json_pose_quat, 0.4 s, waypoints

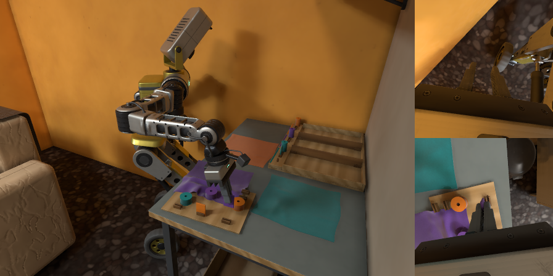R 246 -670 836, 23 -12 -97, -43 -90 1, 3. L 30 288 509, -8 14 -99, 11 -98 -15, 30. Base. Camera 173 -1263 1321, 2 90 -44, 100 -3 -1
{"right": {"position": [0.246, -0.670, 0.836], "rotation": [0.032, 0.966, -0.221, 0.128], "gripper": 0.003}, "left": {"position": [0.030, 0.288, 0.509], "rotation": [0.073, -0.995, -0.060, 0.037], "gripper": 0.030}, "base": [0.000, 0.000, 0.000]}

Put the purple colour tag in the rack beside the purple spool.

{"right": {"position": [0.326, -0.562, 0.856], "rotation": [-0.001, 0.992, -0.006, 0.130]}, "left": {"position": [0.030, 0.288, 0.510]}}
